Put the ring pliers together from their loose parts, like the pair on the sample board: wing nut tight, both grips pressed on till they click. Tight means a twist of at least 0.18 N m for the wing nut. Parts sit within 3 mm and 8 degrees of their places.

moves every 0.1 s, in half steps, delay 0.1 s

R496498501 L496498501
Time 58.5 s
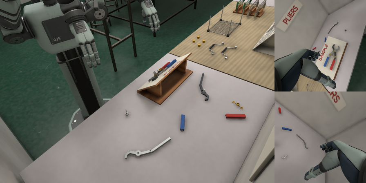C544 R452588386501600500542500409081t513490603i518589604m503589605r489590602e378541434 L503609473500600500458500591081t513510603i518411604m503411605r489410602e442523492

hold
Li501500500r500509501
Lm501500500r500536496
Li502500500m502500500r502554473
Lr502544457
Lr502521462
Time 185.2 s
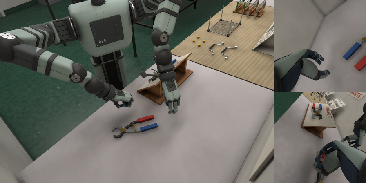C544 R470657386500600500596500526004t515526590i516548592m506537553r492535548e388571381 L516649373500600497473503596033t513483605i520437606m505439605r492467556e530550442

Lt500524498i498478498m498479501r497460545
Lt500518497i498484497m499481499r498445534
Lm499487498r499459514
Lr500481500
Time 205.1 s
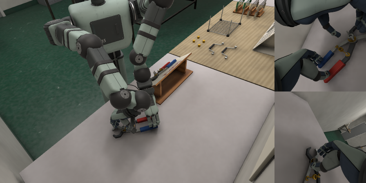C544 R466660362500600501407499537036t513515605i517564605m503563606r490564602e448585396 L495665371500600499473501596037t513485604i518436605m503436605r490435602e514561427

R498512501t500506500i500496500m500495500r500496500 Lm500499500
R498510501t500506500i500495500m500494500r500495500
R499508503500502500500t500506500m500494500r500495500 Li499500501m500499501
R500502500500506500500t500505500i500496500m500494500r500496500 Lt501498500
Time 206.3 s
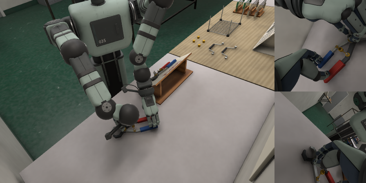C544 R465663363501600501458500591012t512526605i517551605m503551605r490552602e435584386 L495665371500600498473502596036t513485604i517436605m503436605r490435602e514561427

R499500511498614501500i500495500 Lt501499500
R502500512498616501500i500495500 Lt501499501
R505500511500616500500t501506498i500497499r500499499 Li501500500m500498500
R507500510500614500500t502517495i500493497m500497499r500497499
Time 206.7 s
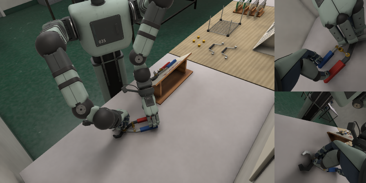C544 R465663366500600500541500591010t512526605i517545606m503551605r490553603e421572383 L495665371500600498473502596036t513485604i517436605m503436605r490435602e514561427

R509500508500614500500t504527489i499489494m500494498r500496499
R509500508500614500500t504528487i499488494m500492497e451456511
R510500505498614501500i500488493m501491496r500497499e464462513
R511500501498612501500i500487493m501491496
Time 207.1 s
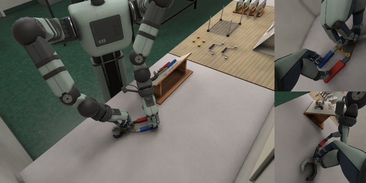C544 R466663367501600500596499529001t512532604i516542604m503550605r490550602e409561385 L495665371500600499473501596037t513485605i518436605m503435605r490435602e514561427

R510500499498602501500i499486493r500497499
R508498498498584501500t503520491i500488494m500493497r500498500 Lm500500501
R504498499498550501500t501508497i500495498m500497499r500499500
R502498499500518500500t500499500i499500500m500501500r500501500 Lm500501501
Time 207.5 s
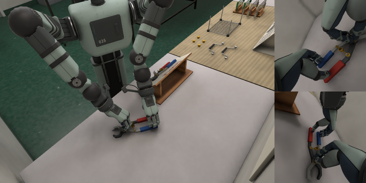C544 R468663367501600499590499456000t512533603i517542604m504549604r489549601e410555388 L495665371500600499473501596037t513485605i518436605m503435605r490435602e514561427

Ri499501500 Lt499500500i499500501
Rt500499500r500502500
R500500500i500501499m500502500r500502500 Li499499500
Rt500498500i499502499m500503500r500503500
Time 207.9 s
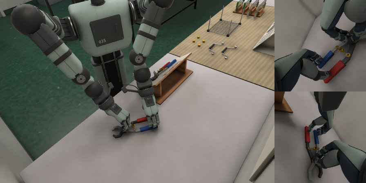C544 R469663367501600499586499449004t512531604i517544605m504550604r489550602e412555389 L495665371500600499473501596037t513485605i518437606m503436606r490435602e514561427

Rt500494500i499509500m500507500r500506500 Lm500500499
Rt500490501i500515501m500510501r500509500
Rt500487501i501516501m500512501r500512500 Lt500500499i500499500
Rm500508501r500508501
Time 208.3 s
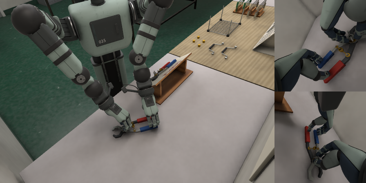C544 R468663367501600499586499449016t512525604i516552604m503557604r489557602e412555389 L495665371500600499473501596037t512485605i517436605m503436605r490435602e514561427

Rm500503500 Li501499500
Rr500500501
R500500500m500499500r500499500 Li501499501m500500501
Lt500499501
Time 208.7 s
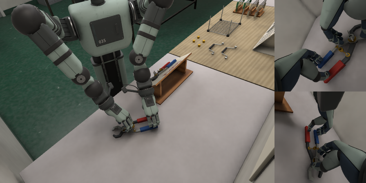C544 R468663367500600499586499449035t512516605i517563605m503564605r489564603e412555389 L495665371500600498473502596037t513486604i518436605m503436605r490435602e514562427

R500498500
R500494500
R500490500500494500500
R501488502500484500500
R498490501500460500500
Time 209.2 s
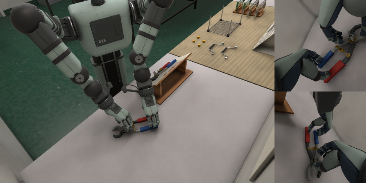C544 R468661367501600499588499452035t512516605i517563605m503563605r489563602e411554389 L495665371500600498473502596037t513485604i518436605m503436605r490435602e514561427

R494494502501436502500
R492498500501416502500 Li501498500
R492500500502402499500
R491502499501396497500 Lm500499500
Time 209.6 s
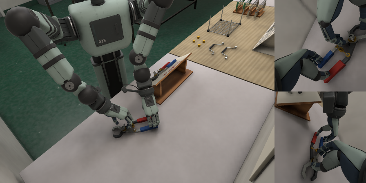C544 R467660367500600499600500501035t512516605i517563605m503563605r489563602e407556387 L495665371500600498473502596037t513485604i518436605m503436605r490435602e514561427

R492500496502396499500 Lt500500501
R492500496502394499500
R494500495502396499500 Li500499501
R494502494500396500500
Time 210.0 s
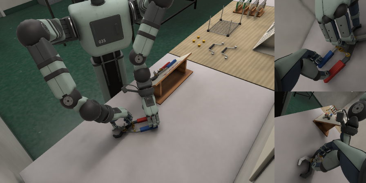C544 R465660366501600500570499572035t512516605i517563605m503563605r489563602e413564384 L495665371500600499473501596037t513485605i518436605m503436605r490435602e514561427

R496500493500396500500
R498500492500396500500 Lt500501500
R500500492500394500500 Lm500501500
R501500491500396500500
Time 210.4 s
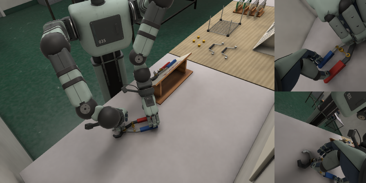C544 R464660364501600500499500600035t512516605i517563605m503563605r489563602e425576383 L495665371500600499473501596037t513485605i518436606m503435605r490435602e514561427

R504502492501398502500 Li500498500
R505502494501412502500e557528528
R505500496500430500500
R501498497500458500500 Lt500501500
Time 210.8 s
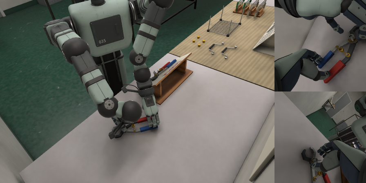C544 R465660363500600501435499576035t512516605i517563605m503563605r489563602e438584388 L495665371500600499473501596037t513485605i518436605m503436605r490435602e514561427

Li500498500
hold
hold
R501506502500484500500
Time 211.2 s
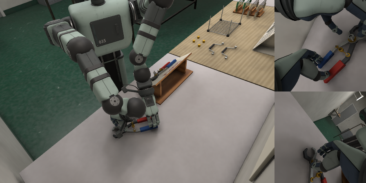C544 R465660362500600501426499567035t512516605i517563605m503563605r489563602e442585390 L495665371500600499473501596037t513485604i518436605m503436605r490435602e514561427

R503512501499466498500t501503500i501499501m500498500r500498500
R503514501499466498500t501506500i501496501m500495500r500495500
R503510501500476500500r500495500e510522505
R501506502t500505500i500494500m500495500r500494500e497522497
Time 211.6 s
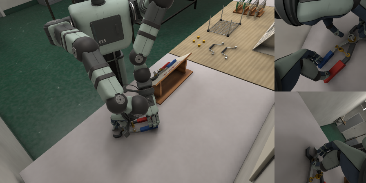C544 R466662362500600501414500551029t513519605i518561606m503560605r489560602e445586393 L495665371500600499473501596037t513485604i518436605m503436605r490435602e514561427

R498504501500504500500t500505500i500493500m500495500r500494500
R496502501500518500500t500505500i500493500m500495500r500494500
R497500503500528500500t500505500i500493500m500495500r500494500 Li500498501
R495498504500548500500t500505500i500493500m500495500r500494500 Lm500499500
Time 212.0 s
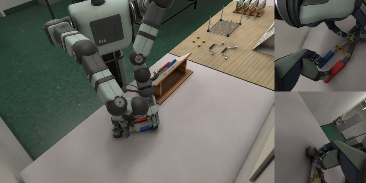C544 R465663363500600501417500556016t513525605i518553606m504554605r489553602e444589392 L495665371500600499473501596037t513485604i518436605m503436605r490435602e514561427

R495500504499568503500t500505500i500493500m500495500r500494500
R494500506499590503500t500501500i500492500m500495500r500499499
R495500510500604500500i500494499m500495500 Lm500501500
R497500509500608500500t501508498i499495498m500499499r501497499 Lm500501500
